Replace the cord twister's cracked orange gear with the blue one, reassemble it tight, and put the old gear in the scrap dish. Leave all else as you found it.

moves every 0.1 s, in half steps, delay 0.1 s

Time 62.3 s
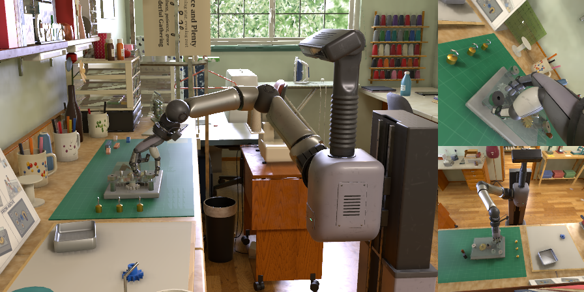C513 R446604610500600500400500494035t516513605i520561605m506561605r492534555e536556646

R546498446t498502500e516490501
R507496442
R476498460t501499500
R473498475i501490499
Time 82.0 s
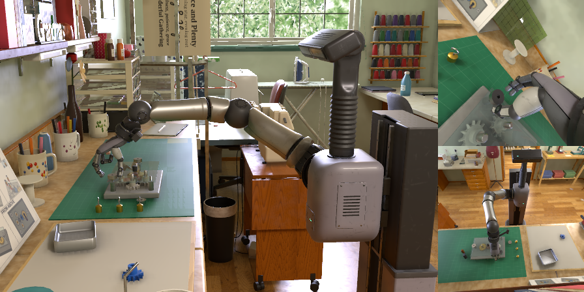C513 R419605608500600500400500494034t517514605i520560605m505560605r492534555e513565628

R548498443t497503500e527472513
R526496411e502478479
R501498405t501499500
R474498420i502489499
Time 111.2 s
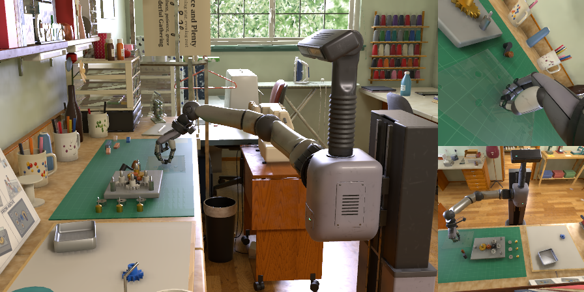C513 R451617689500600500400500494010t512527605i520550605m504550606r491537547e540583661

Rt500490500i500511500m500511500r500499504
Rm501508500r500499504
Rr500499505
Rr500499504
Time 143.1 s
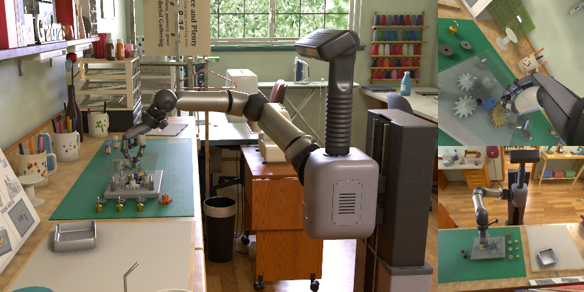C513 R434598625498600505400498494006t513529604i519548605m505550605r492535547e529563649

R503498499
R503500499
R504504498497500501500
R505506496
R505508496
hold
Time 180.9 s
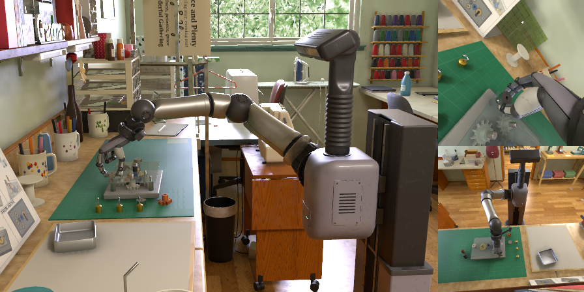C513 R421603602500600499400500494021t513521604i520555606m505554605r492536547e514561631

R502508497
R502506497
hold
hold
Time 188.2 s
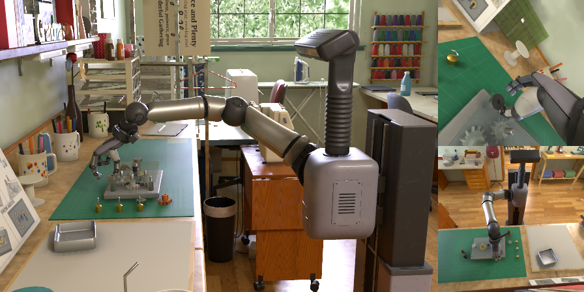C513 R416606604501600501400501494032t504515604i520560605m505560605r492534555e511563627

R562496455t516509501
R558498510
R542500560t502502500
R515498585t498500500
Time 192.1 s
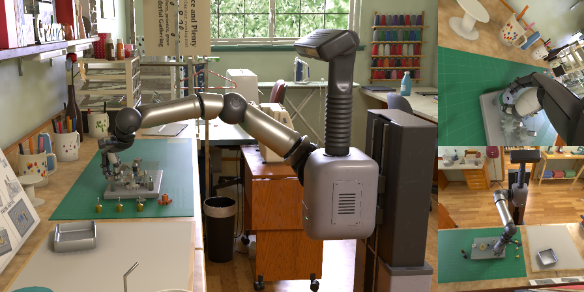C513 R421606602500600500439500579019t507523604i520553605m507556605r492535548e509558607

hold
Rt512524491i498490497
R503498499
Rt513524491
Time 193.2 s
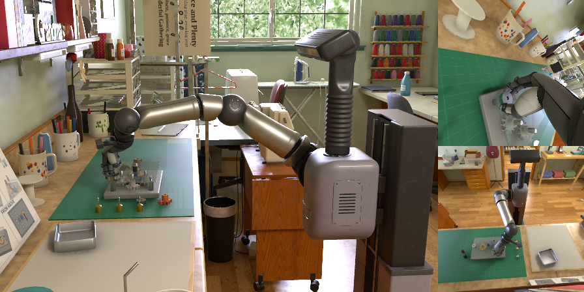C513 R421605602500600500441500581020t509522604i521554605m505557605r492536547e508558606

Rt501497500i500504500m500504500
Rt502490500i500511500m500509500r500499503
Rt503492500i499509500m500507500r500499504
Rm500505500r500499504
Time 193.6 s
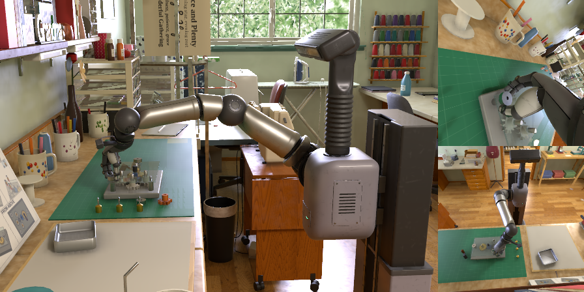C513 R421606602500600500442500581030t510518604i521560605m505562605r492536547e508558606

Ri499502500r500499505
Rr500499504
Rr500499504
R503496499
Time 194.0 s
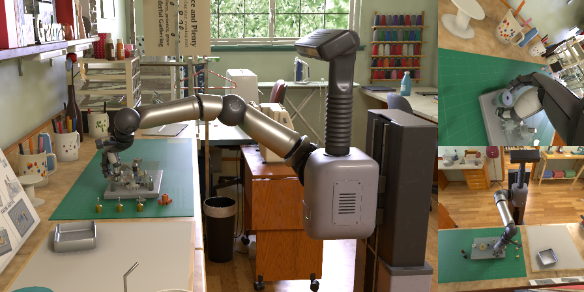C513 R421606602500600500442500581042t512512604i520566605m505566605r492534553e508558606

R504480501500498500500
R506462502500494500500
R513454495500482500500
R523460487500470500500
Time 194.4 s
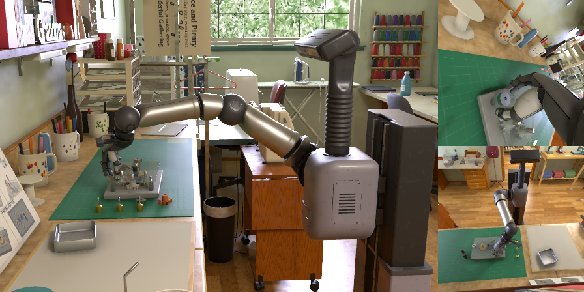C513 R421603602500600500441500581042t512512604i520566605m505567605r492534555e509558606

R537474477500460500500t501500500
R547486469500456500500
R553494464500454500500
R556498460500454500500
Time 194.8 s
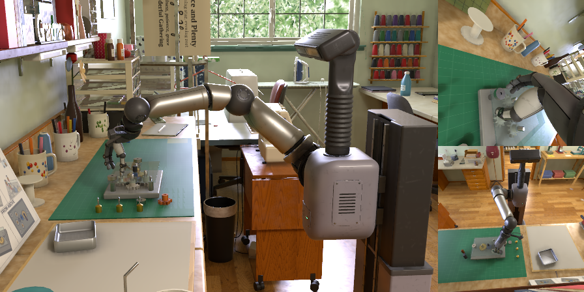C513 R426598600500600500426500568042t512512604i520566605m505567605r492534555e515551611

R557498461500454500500e545474552
R556500463500454500500
R552504465498454499500
R546510468498454499500
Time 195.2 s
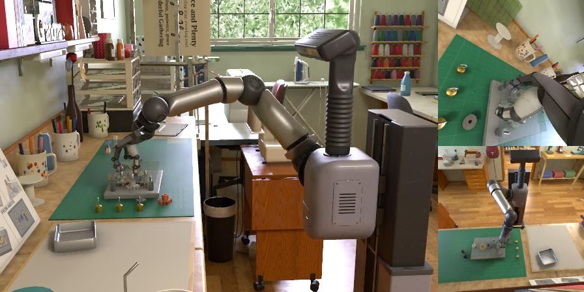C513 R435598594500600501411500546042t513512604i520566605m505567605r492534555e523545619

R539518471498454499500
R533526476500456500500
R527534482500456500500
R521540487500456500500
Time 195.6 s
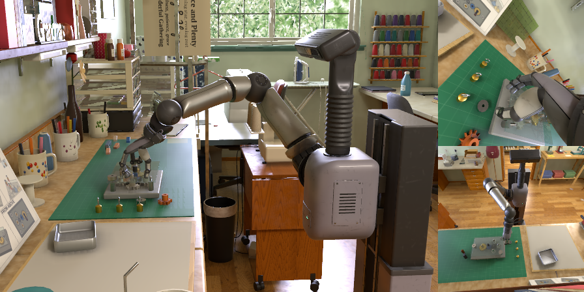C513 R442601589500600500402500521042t513512604i520566605m505567605r492534555e527545626

R514540490498460499500
R509536494498468499500
R503524495500480500500
Re496514514
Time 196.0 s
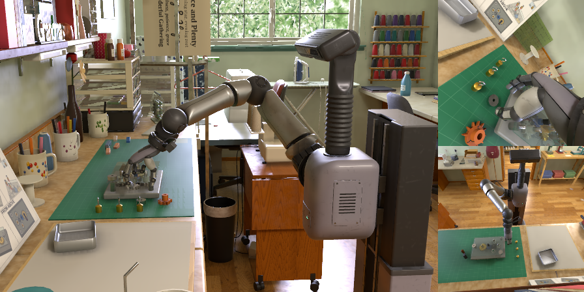C513 R445608587500600500400500498042t513512604i520566605m505567605r492534555e527548632

hold
hold
hold
hold
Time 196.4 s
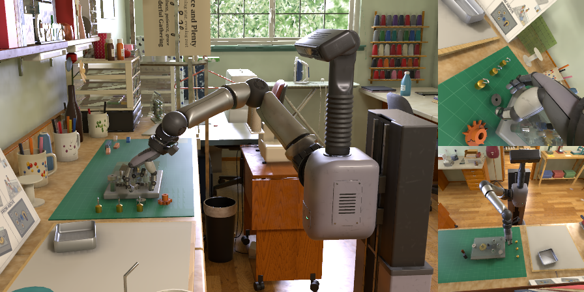C513 R445609587500600500400500494042t513512604i520566605m505567605r492534555e527550634

R501498498
hold
R499498497
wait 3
R501520496
R501540496
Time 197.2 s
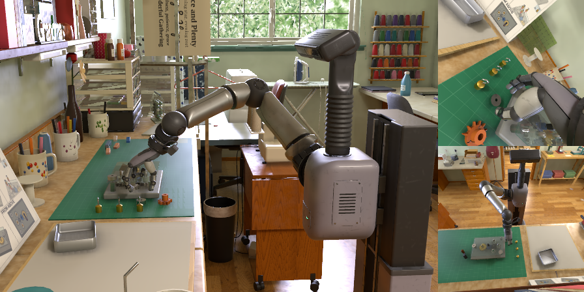C513 R444609587500600500400500494042t513512604i520566605m505567605r492534555e526550634

R501552496
R501548496
R502532497
hold
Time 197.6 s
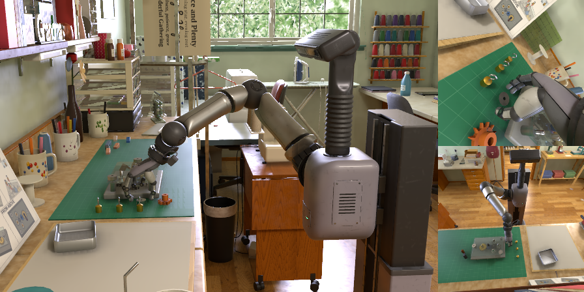C513 R444617587500600500400500494042t513512604i520566605m505567605r492534555e525551633

hold
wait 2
Rt500505500i500495500m500495500
hold
Ri500495500m500495500
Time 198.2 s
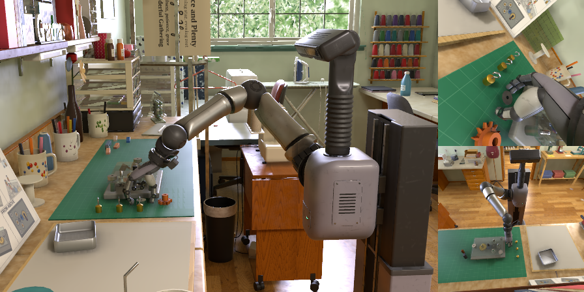C513 R444619587500600500400500494040t513512604i520565605m505566605r492534555e524551633

Rt500504500i500496500m500495500
Rt500504500i500496500m500495500
Ri500496500m500495500
Rt500503500i500496500m500495500
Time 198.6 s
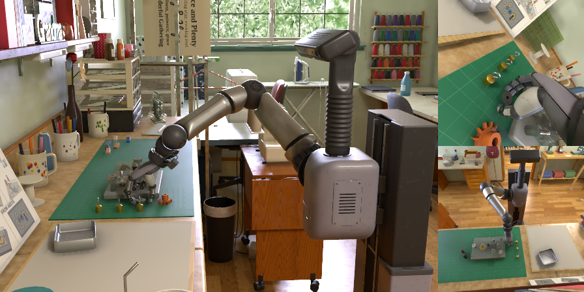C513 R444619587500600500400500494028t513518604i520559605m505559605r492534555e524551633

Rt500503500i500496500m500495500
R501498498t500503500i500496500m500495500
Rt500499500i500495500m500500499
Rt500504499i499499499m500497498
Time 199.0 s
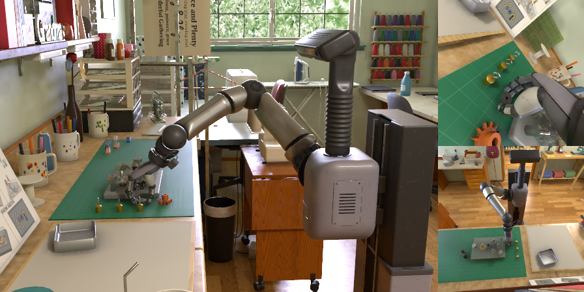C513 R444619587500600500400500494022t513520604i520555605m505555606r492534555e524551633

Rt501511498i499497499m500495498r500500498
Rt501514497i499497499m500494498
Rt501510498m500496499r500500497
Ri499495499m500495498
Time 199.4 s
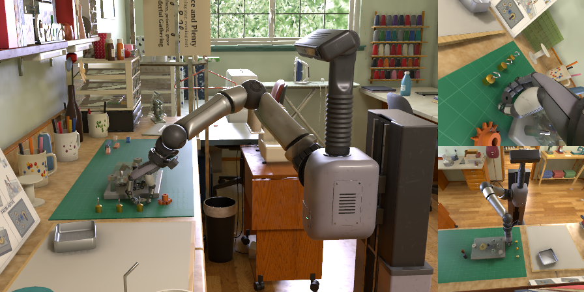C513 R444619587500600500400500494020t513521604i520555605m505554605r492534554e524551633

Rt500509498r500500498
R501486498t500510498r500500498
R501466498r500500498
R502438501m499494498r500500498
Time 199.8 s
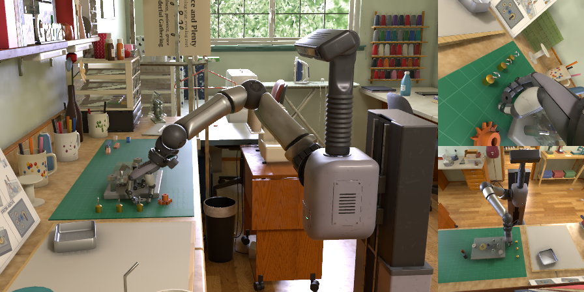C513 R444618587500600500400500494020t513521604i520555605m506554605r492534551e524551633

R504410508t501511497r500500498
R510400528i499495498r500500498e532494528
R516404554t501512497i499494498r500501498
R524428576
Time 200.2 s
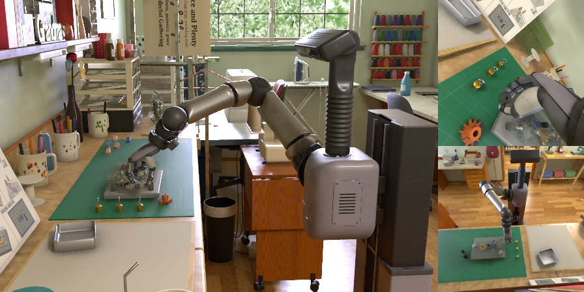C513 R445604589500600500400500494020t513521604i520555605m505553605r492534549e528549634

R526460587
R523492573r500501499
R515518546
R507526519
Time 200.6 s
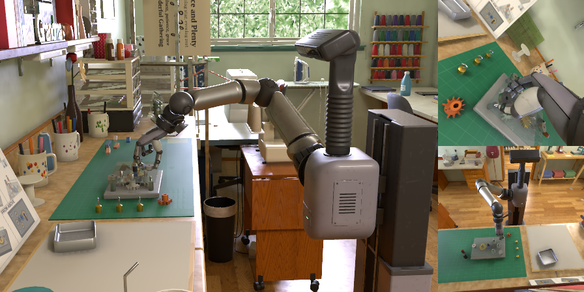C513 R449598603500600500400500494020t513521604i520555605m505553605r492535547e535551644

hold
hold
hold
R502500497
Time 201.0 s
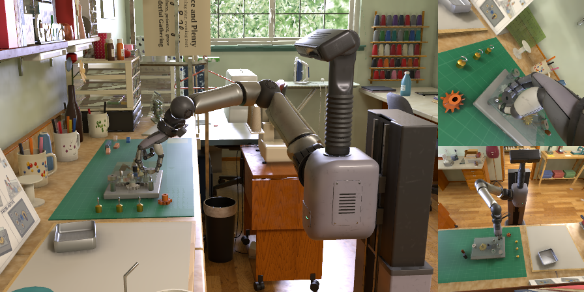C513 R449601604500600500400500494020t513521604i520555605m505553605r492536547e536552646

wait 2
R499500497
R498502496
R498504496
R498504496
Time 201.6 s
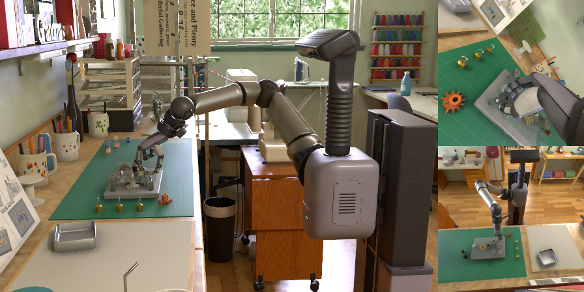C513 R449602604500600500400500494020t513521604i520555605m505553605r492536547e536552645

hold
R499502497t500511497r500501500
R501504498
R501506498
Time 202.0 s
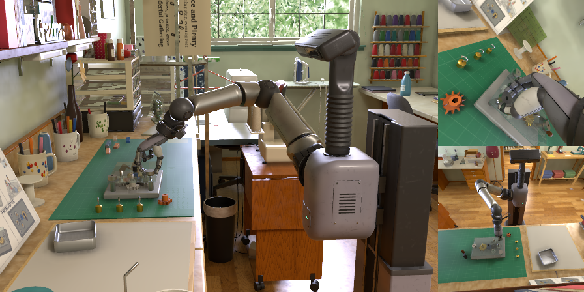C513 R448602604500600500400500494020t513521604i520555605m505553605r492536547e536552645

R501508498
R501508498
R501510498
R501508498
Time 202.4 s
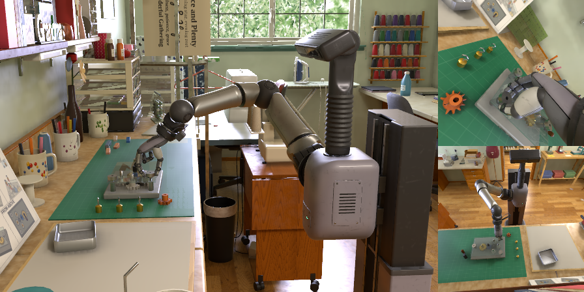C513 R448604604500600500400500494020t512521604i520555605m505553605r492537547e535552645

R501506498
hold
hold
R514500529t500509498i500496499m500496498e517518528
R519498554t500503500i500499500m500499500
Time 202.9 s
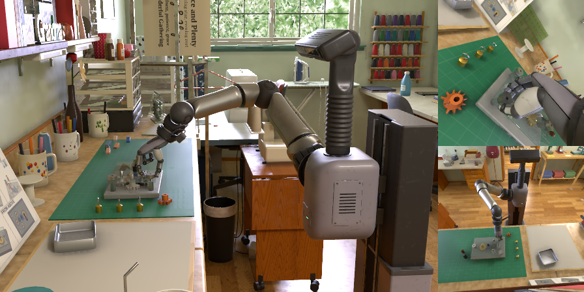C513 R448605604500600500400500494020t512521604i520554605m505553605r492537547e535553645

R496498555t500498500i499500500m500501500
R467500531t500494501i499498499m500504501
R454498479500498500500t500493501i500503500m500508501r500499501
R463500437t500496500r500499504
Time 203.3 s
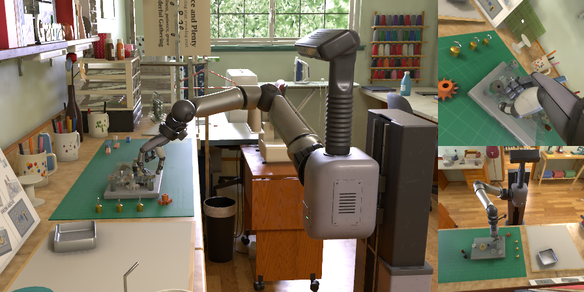C513 R448605612500600500400500494020t512521604i519556605m505554605r492537547e537556649

R488498415i500504500r500499504
R515498414t501500500r500499505e484476463
R542498430t510503501m501502500r500499504
R562496455t518508502r500499503
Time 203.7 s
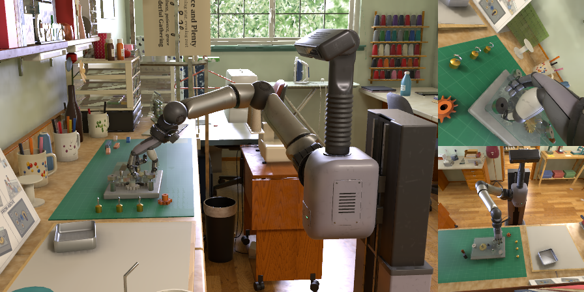C513 R444605603501600500400501493035t497511602i520560605m505560605r492535551e531552642

R557498509t513510500
R542500560t502503500
R515498585t498500500r500500501
R489502589e517536543
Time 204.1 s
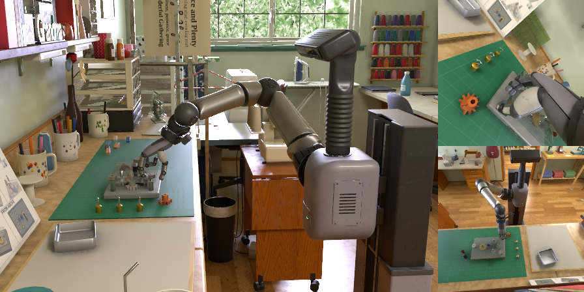C513 R453605599499600499400499492030t516519604i520561605m507564606r492534554e537551646

R463502569m497488498e487526515
R445502535i497491499m499492498e463512487
R446498480i499495500m500498500e452492460
R461500436i500499500m500501500e454480450
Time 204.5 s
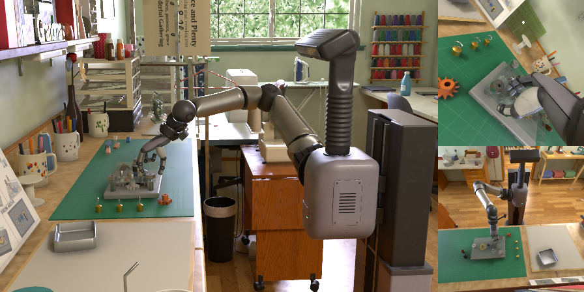C513 R448605612500600499400500493029t513518605i520561605m505560605r492534555e537556650

R488498415e470474451
R515498414e485474461
R542498430t510503501
R561496456t517509501
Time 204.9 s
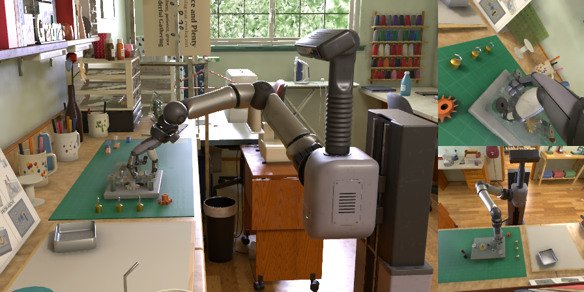C513 R445605603501600500400501493037t499511603i520560605m505560605r492534555e532552642

R557498512t511509500
R541500561t502502499
R514500584t498500500
R489502589t497499500
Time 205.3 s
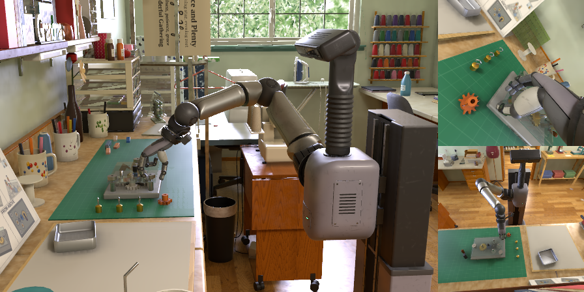C513 R453605599499600499400499492031t516519604i520560605m507565606r492534555e537551645

R463502569m497488498e487526515
R447500536i497491499m499493499
R447498479m500498500
R460500434i500499500m500501500
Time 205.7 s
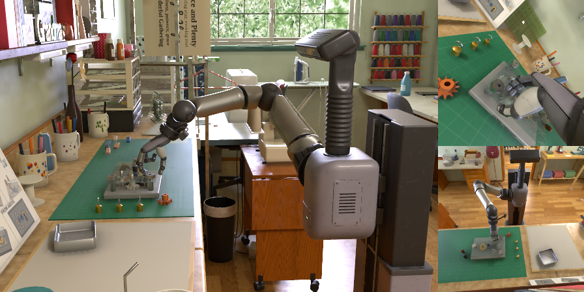C513 R448605612500600499400500493029t513518604i520561605m505560605r492534555e537555649

R489500413
R514498415
R542498430t510503501i500501500e510478485
R561496456t517509501
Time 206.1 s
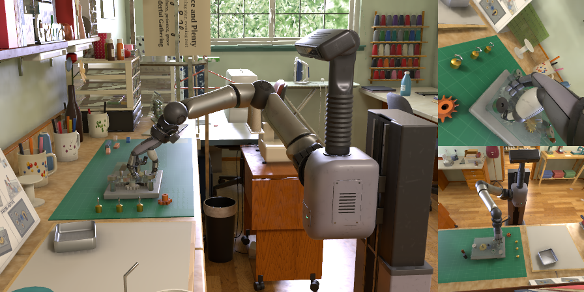C513 R445605603501600500400501493037t499511603i520560605m505560605r492534555e532552642

R556500514t511509500
R541500561t502502500
R514500584t498500500
R490502587t497499500m499495499
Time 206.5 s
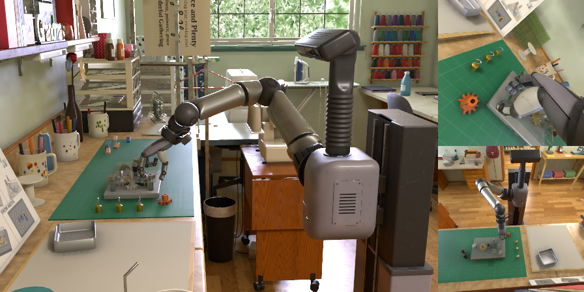C513 R453605599499600499400499492031t516519604i520561605m506566606r492534555e538551645

R463502569m498487498
R447502536i498491499e462514489
R446498480i499495500m500499500e450498464
R460500437i500499500e453486452
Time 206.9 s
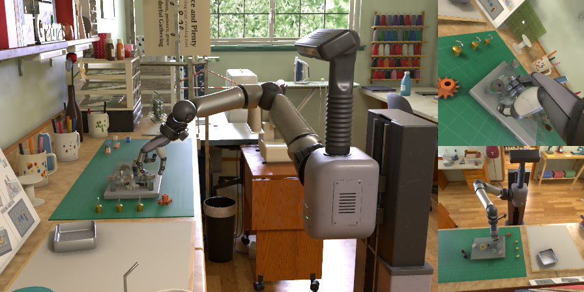C513 R448605612500600499400500493029t513518604i520562605m505559605r492534555e538555649

R488498415e469476450
R515498414e485472458
R542500430t509502501e511474483
R562496455t517508501e535482509
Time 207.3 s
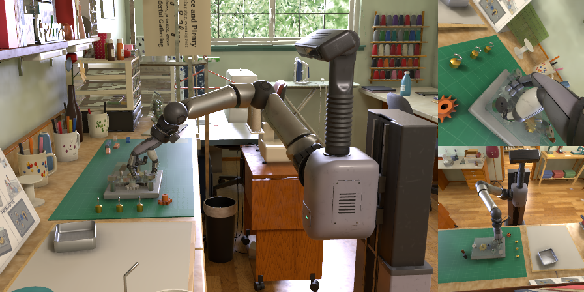C513 R445606603501600500400501493036t499512603i520560605m505560605r492534555e532552642

R555498511t511509500e546500536
R541500561t502503500e546520553
R514500584t498500500e533532551
R489502589e516534540
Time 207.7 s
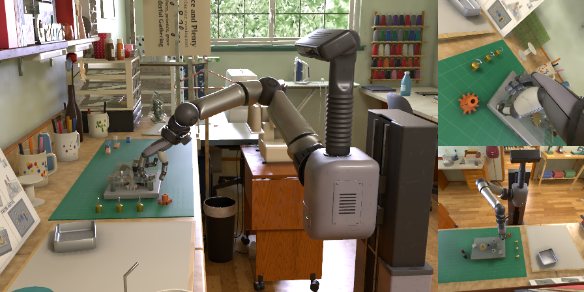C513 R453605599499600499400499492031t515519604i520560605m507565606r492534555e538551645

R463502569m497488498e488524514
R447502536i497491500m499493499e463510487
R447498479m500499500e451492462
R461500436i500499500e454480450
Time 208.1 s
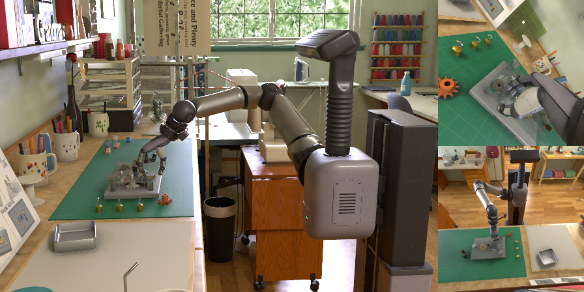C513 R448605612500600499400500493029t513518604i520561605m505560605r492534555e537555649

R488498415e469474450
R514498415e485472458
R541500429t508502501m501503501e511476481
R562496455t516508501e536482507
